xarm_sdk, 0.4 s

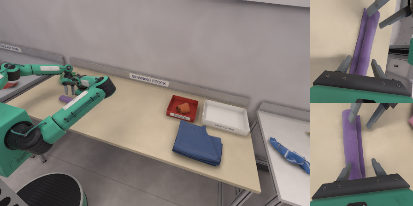R 632 -38 70, 13 36 -92, 99 -3 12, 64. L 662 100 55, -55 -34 -76, -81 3 58, 64. Base. Camera -236 -860 901, 76 18 -62, 29 -96 7
right.set_servo_cartesian([631.7, -37.9, 69.8, 172.4, -21.2, 91.1])
right.set_gripper_position(491)
left.set_servo_cartesian([661.7, 100.2, 54.9, 142.8, -16.9, -79.5])
left.set_gripper_position(496)
base.move(0.0, 0.0, 0.0)

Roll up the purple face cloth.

right.set_servo_cartesian([631.5, -38.2, 69.9, 172.4, -21.2, 91.1])
left.set_servo_cartesian([667.6, 100.1, 66.6, 157.7, -19.3, -84.4])
base.move(0.0, 0.1, 0.0)
